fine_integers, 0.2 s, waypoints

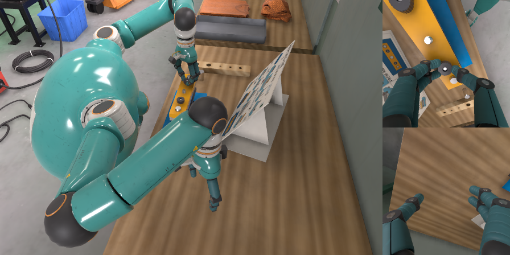R 286 -463 213, 0 -1 -100, -11 99 -1, 86, tips 0 -52 145, 12 51 147, -12 51 147. L 350 42 174, 0 0 -100, -56 83 0, 17, tips 0 17 145, 12 -17 146, -12 -16 146. Base. Camera 178 -807 784, 15 69 -71, 97 -23 -1
28556,-46345,21325,1769,-31365,200,8615,0,-5228,14547,1152,5094,14672,-1151,5100,14672,34984,4228,17426,-9194,30021,-10,1708,0,1728,14497,1151,-1741,14609,-1152,-1641,14619,0,0,0

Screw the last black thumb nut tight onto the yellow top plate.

28547,-46379,21301,1769,-31370,193,8664,0,-5249,14544,1152,5129,14670,-1152,5134,14670,34972,4158,17687,-6425,30718,84,156,0,-1457,12699,1151,774,13410,-1152,831,13428,-8,-13,2
